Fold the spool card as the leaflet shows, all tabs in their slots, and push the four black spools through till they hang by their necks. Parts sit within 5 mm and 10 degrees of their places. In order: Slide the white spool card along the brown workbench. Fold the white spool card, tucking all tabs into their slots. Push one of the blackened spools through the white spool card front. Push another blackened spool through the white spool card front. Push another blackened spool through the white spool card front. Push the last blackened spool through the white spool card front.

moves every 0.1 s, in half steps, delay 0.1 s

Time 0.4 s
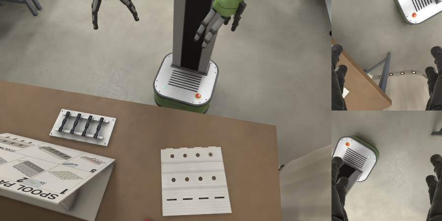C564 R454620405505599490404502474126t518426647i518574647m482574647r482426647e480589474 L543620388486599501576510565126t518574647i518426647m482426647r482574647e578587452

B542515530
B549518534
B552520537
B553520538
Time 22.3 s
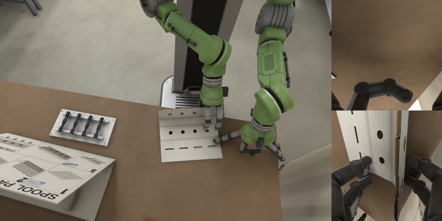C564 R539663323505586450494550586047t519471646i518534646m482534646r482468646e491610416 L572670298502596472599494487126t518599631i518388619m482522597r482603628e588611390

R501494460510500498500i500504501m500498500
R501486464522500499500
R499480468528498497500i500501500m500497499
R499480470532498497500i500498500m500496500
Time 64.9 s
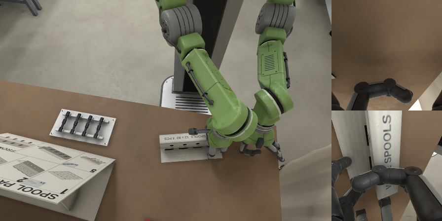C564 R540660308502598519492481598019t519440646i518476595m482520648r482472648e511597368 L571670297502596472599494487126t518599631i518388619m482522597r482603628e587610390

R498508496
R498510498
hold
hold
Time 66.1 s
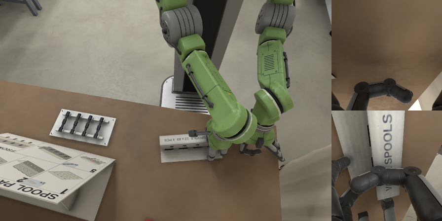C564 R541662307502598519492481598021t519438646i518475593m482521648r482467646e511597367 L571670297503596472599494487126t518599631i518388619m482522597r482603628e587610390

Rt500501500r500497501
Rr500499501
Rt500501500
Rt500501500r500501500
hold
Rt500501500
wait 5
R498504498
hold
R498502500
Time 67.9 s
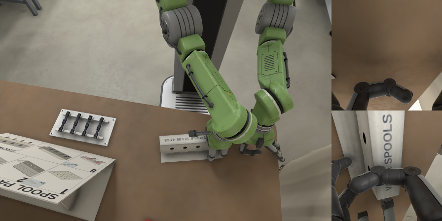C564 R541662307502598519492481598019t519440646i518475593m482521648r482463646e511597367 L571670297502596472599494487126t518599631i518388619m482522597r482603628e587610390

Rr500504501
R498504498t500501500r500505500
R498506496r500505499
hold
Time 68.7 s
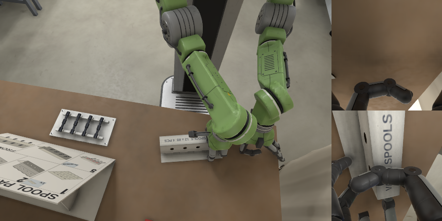C564 R541662307502598519492481598018t519441646i518475593m482522648r482464647e511597366 L571670297503596472599494487126t518599631i518388619m482522597r482603628e587610390

Rr500514500
hold
Rr500511499
Rm500492498
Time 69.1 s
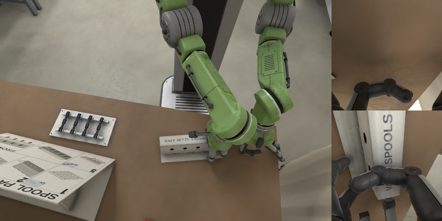C564 R541662307502598519492481598021t519439646i518476594m482522649r482465647e511597366 L571670297502596472599494487126t518599631i518388619m482522597r482603628e587610390

Rt500501500i500500501
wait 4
Rt500501500r500515499
Rr500516499
hold
Rm500491498r500514498
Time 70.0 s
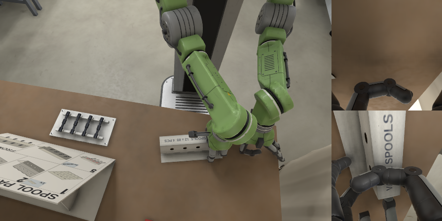C564 R541662307502598519492482598020t519440646i518476594m482522649r482467648e511597366 L571670297502596472599494487126t518599631i518388619m482522597r482603628e587610390

hold
Rt500498500
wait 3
Rr500509498
Rr500517498
Rt500501500
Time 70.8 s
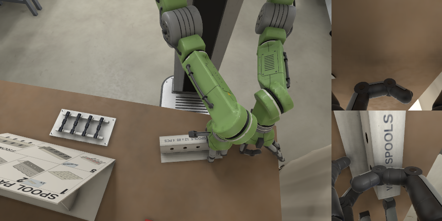C564 R541662307502598518492482598021t519438646i518476594m482523649r482468648e511597367 L571670297502596472599494487126t518599631i518388619m482522597r482603628e587610390

hold
Rr500515498
Rt500501500
Rm500490497
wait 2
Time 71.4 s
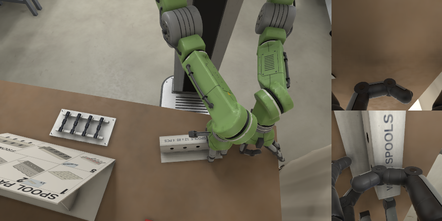C564 R541662307502598518492482598020t519440646i518476594m482523649r482470649e511597367 L571670297502596472599494487126t518599631i518388619m482522597r482603628e587610390

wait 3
R498506504
hold
R498506502
hold
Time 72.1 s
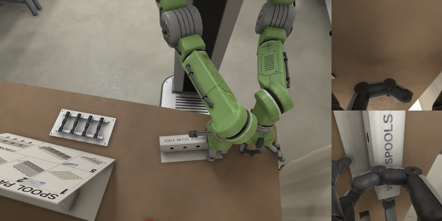C564 R541662307502598518492482598019t519440646i518476594m482522649r482470649e511597367 L571670297502596472599494487126t518599631i518388619m482522597r482603628e587610390

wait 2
Rr500516498
Rt500499500
Rt500497500
Rr500515498
Rm500490497
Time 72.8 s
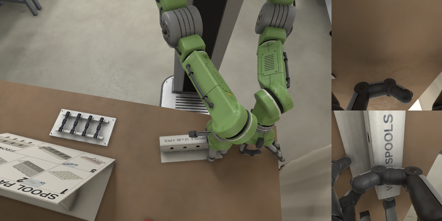C564 R541662307502598518492482598021t519439646i518476594m482523649r482471650e511597367 L571670297502596472599494487126t518599631i518388619m482522597r482603628e587610390

hold
Rt500501500
hold
hold
R498506504
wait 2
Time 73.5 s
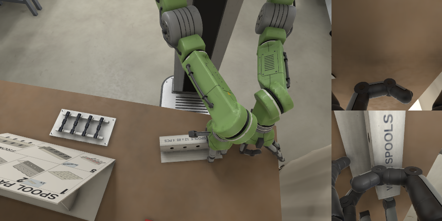C564 R541662307502598518492482598021t519438646i518476594m482523649r482471650e511597367 L571670297502596472599494487126t518599631i518388619m482522597r482603628e587610390

Rt500502500i500500502r500512498
Rr500513498
Rt500501500
Rt500498500r500514497
Rt500497500
Ri500501500m500510500r500490500
Rm500514500r500479501
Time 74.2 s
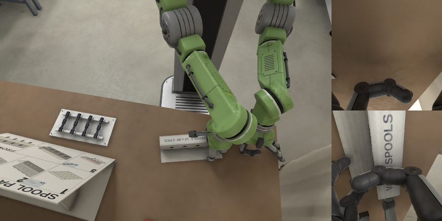C564 R541662307502598519492482598021t519438646i518475594m482522648r482475651e511597367 L571670297502596472599494487126t518599631i518388619m482522597r482603628e587610390

Rt500501500m500514500r500479501
Ri500500501m500512499r500478499
Rm500504500r500489499
Rt500501500m500500501r500496499
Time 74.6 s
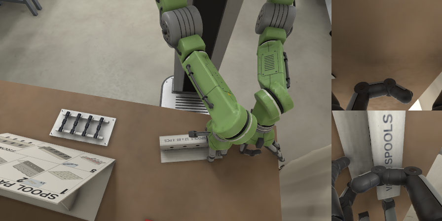C564 R541662307502598519492481598022t519438646i518476593m482536648r482454652e511597367 L571670297502596472599494487126t518599631i518388619m482522597r482603628e587610390

Rt500501500m500498500r500501499
Rm500498500r500502500
Rt500501500
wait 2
R498494498 L502514508
R498482498 L502502508
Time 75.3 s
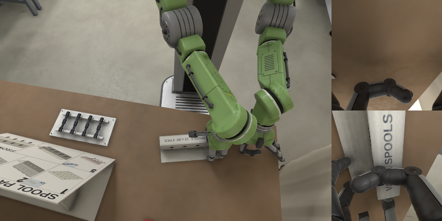C564 R541662307502598519492481598020t519440646i518476593m482536648r482450651e511597367 L571670297502596472599494487126t518599631i518388619m482522597r482603628e587610390

R498470498r500500499 L498492508i500516516
R500460500t500499500m500500499r500499498 L496486508
R500450504498500500500r500498497 L494482506
R500448510492500500500r500499497 L496478506i500509508
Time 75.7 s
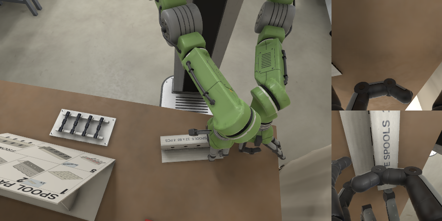C564 R540655306503598519492481598020t519439646i518476594m482535648r482451649e511595366 L570667298507596472599489487126t518599631i518396628m482522597r482603628e587609390

R500462514480502497500t500499500m500501499r500499498 L508478502i500501501
R499478518470502495500 L524478501i500494494
R497486520466502495500 L540476499i500495495
R497488518468502495500 L548466498i500496496
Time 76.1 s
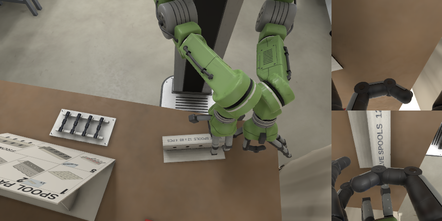C564 R540648308505600505493496600021t519438646i518476594m482536647r482450647e508597376 L573663298509595471598487487126t518599631i518400631m482522597r482603628e587608391

R498490514474500495500e482522551 L536450499i500496496
R500494510482500497500e487510538 L520436499e502486492
R500498506490500498500 L504438498
L496452500
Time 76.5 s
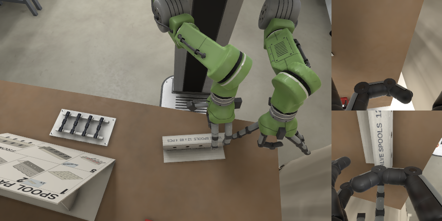C564 R540646311508598484494517598021t519438646i518476594m482536647r482449647e504602388 L581651298510595471598486487126t518599631i518399630m482522597r482603628e589605391

L494472500
hold
hold
hold
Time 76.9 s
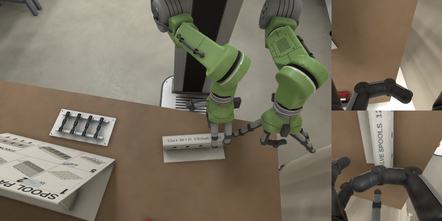C564 R540645310508598483494517598021t519438646i518476594m482536647r482449647e504603389 L580646297510595471598486487126t518599631i518399630m482522597r482603628e588604390

hold
hold
R500498504
L500498502
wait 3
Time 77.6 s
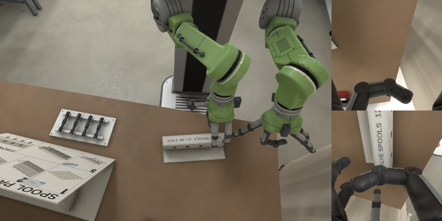C564 R540645311508598483494517598021t519438646i518476594m482536647r482449647e504603390 L580646297510595471598486487126t518599631i518399630m482522597r482603628e588604389

R478500505500516498500t500495501i500527545m500494500r500504500 L490506494508510506500
R452500508498532496500t500501500i500542553m500489500r500510499 L479514483514518512500
R430500512498544492500t500503500m500488500r500511500 L467516481515522517500
R412500513498556490500m500488500r500512500 L455514483516522515500
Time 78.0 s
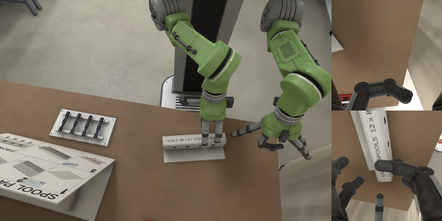C564 R535645311508598482506518598040t519436647i518492631m482532647r482453647e502604392 L578647296504597476598491480126t518599631i518399630m482522597r482603628e588603385

R405500515498560490500m500494500r500512500 L444508488510512508500
R405500515498562492500t500503499m500494500r500512500 L440506494
R403498515498562492500t500508499r500512500 L442506498
R403500515498562492500t500513500r500512500 L448512500
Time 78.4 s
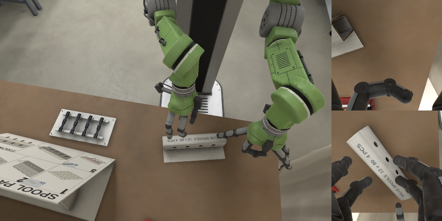C564 R512645314506597476554517583059t519442647i518517647m482520647r482469647e496607401 L564650292495599484595500470126t518599631i518399630m482522597r482603628e585601377

R403502515500562492500t500516500r500511500 L468522501
R401502515500564492500t500516500m500499500r500506500 L490530500
R401504515502562494500t500512500r500504500 L502530500
R400504513504560496500t500512500 L510526498
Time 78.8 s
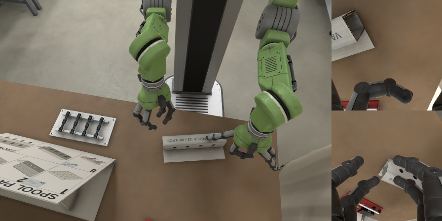C564 R493645317502596474584512553043t519458647i518517647m482518647r482480647e493609406 L558655292495599484595500470126t518599631i518399630m482522597r482603628e583603376

R398506513506558496500t500512500 L510522498i500496496
R398510513510554498500t500512500 L510524500i500495495
R398514511516548501500t500512500 L508526502
R398518509520542503500t500507498i500489496m500488496r500512496 L506526502
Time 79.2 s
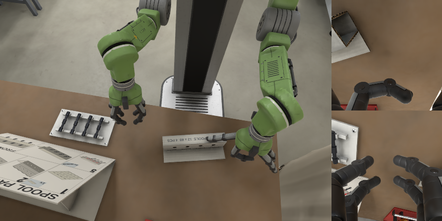C564 R468647320495598481599507509026t519475647i518517647m482518647r482482647e491610404 L560660291493598484595502470126t518599631i518390622m482522597r482603628e583604376

R400522509526534503500t500501500i500501500m500500499r500501500 L504520502498502496500i500504505
R406522509528526503500t500503499i500498499m500498499r500503499
R426518506524520503500t500502501i500506502m500506502r500494502
R450512504518514503500r500496501 Li500508509
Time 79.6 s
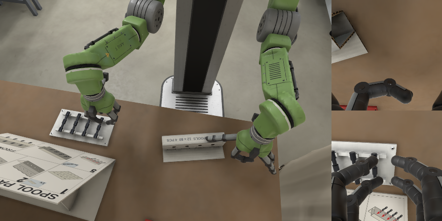C564 R447652322492600501599508486018t519481646i518515645m482514645r482486646e484606392 L560661291491598484595504470126t518599631i518388619m482522597r482603628e584605376

R476504503 Li500512512
Li500515515
R502498502500500502500 Li500516516
Li500516516
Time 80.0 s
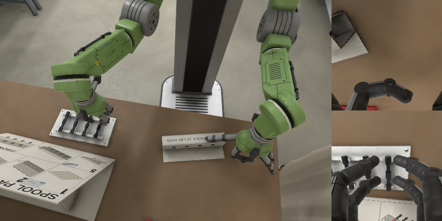C564 R442654323491599507598510483020t519482647i518518647m482518647r482482647e480605387 L560661291490598484595505470126t518599631i518388620m482522597r482603628e584605376

R500502500
R500514498
R500524498e502504500
R500526498
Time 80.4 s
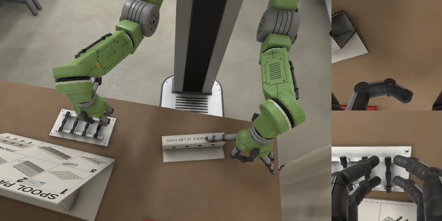C564 R442656323491599507598510483020t519482647i518518647m482518647r482482647e480605387 L560661291490598484595505470126t518599631i518389620m482522597r482603628e584605376

R502526500
R502522500
R502516500
R500508502
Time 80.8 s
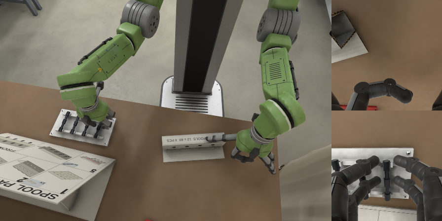C564 R442661323491599507598510483020t519482647i518518647m482518647r482482647e481607387 L560661291490598484595505470126t518599631i518389620m482522597r482603628e584604376

hold
hold
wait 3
R502498498
hold
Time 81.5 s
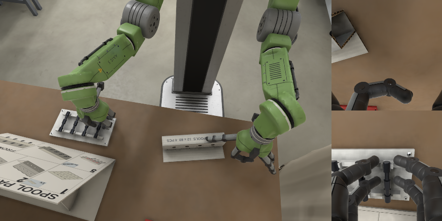C564 R442662323491599507598510483020t519482647i518518647m482518647r482482647e481607387 L560661291490598484595505470126t518599631i518389620m482522597r482603628e584604376

hold
hold
Rm500483494r500517494
hold
Rm500484495r500516495
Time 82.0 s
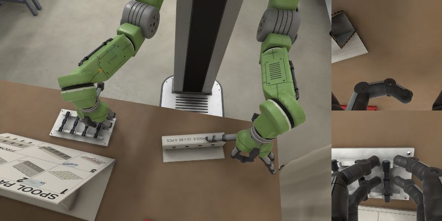C564 R442662322491599507598510483020t519482647i518518647m482515646r482485646e481607387 L560661291490598484595505470126t518599631i518389620m482522597r482603628e584604376

Rm500483493r500517493
Rm500483492r500517492
hold
hold
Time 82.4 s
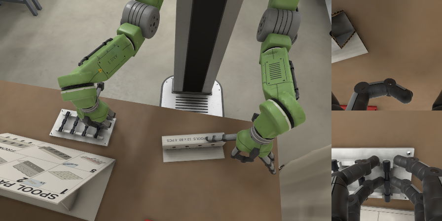C564 R442662322491599507598510483020t519482647i518518647m482511645r482489645e481607387 L560661291490598484595504470126t518599631i518389620m482522597r482603628e584604376

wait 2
R502476500
R508456502498498502500
R532458505490492500500
R560470508482484499500
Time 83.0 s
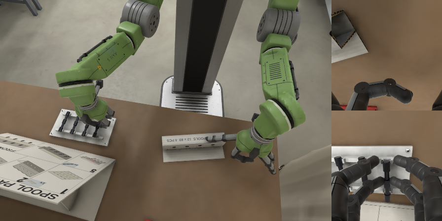C564 R442657322490599506598511483020t519482647i518518647m482511645r482489645e481606388 L560661291490598485595505470126t518599631i518389620m482522597r482603628e584604376

R580482511476480499500
R590494513474478497500
R596500513478480495500
R600504513486484492500
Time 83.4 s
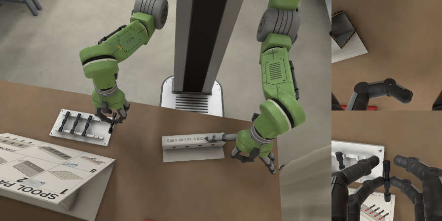C564 R458653324491599488600508496020t519482647i518518647m482511645r482489645e489610402 L560661291490598484595505470126t518599631i518389620m482522597r482603628e584604376

R604508513492486490500
R604510513496490488500
R604510513502492486500 L504514506
R602512513506494486500
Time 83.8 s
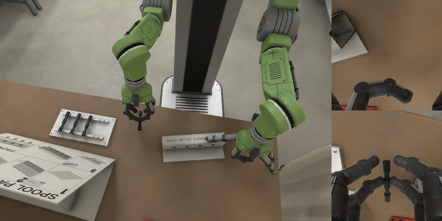C564 R481654326499598480600502506020t519482647i518518647m482511645r482489645e493613413 L560661291491598484595504470126t518599631i518389620m482522597r482603628e584604376

R602512513508496486500
R602514513511498484500
R604514513513498484500e502500486
R604514515513498484500e505500482
